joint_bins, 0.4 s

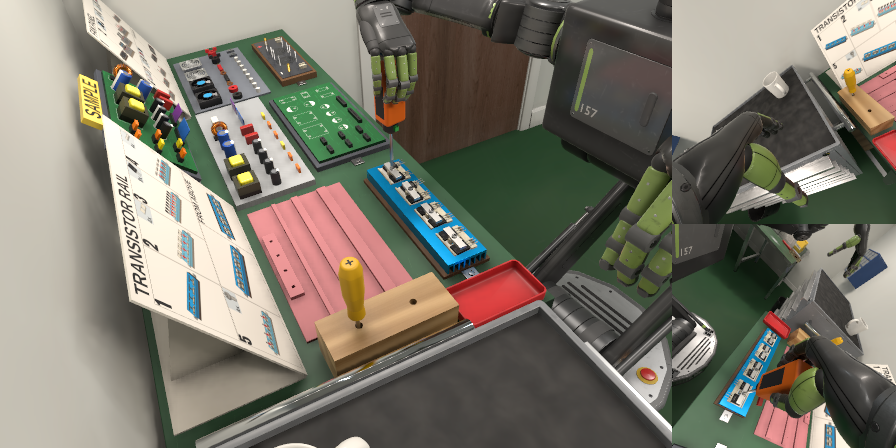R joints 101 67 -69 108 125 -86 -35, 378 -228 1017, 7 0 -100, 10 99 1, 36, tips 13 19 124, 22 69 125, 4 71 126, -13 72 121, -27 64 109. L joints 102 50 -46 97 76 -115 38, 457 288 1124, 0 0 -100, -100 0 0, 96, tips 15 12 123, 21 -106 124, 4 -106 125, -13 -107 122, -28 -104 102. Torso joints 274. Base. Camera 814 425 1431, -30 -67 -68, -87 49 -10

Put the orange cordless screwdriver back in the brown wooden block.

128 128 128 128 128 128 128 55 131 128 128 128 129 129 128 128 128 128 128 128 128 128 128 128 128 128 128 128 128 128 255 128 128 128 128 128 128 128 128 128 128 128 128 128 128 128 128 128 128 128
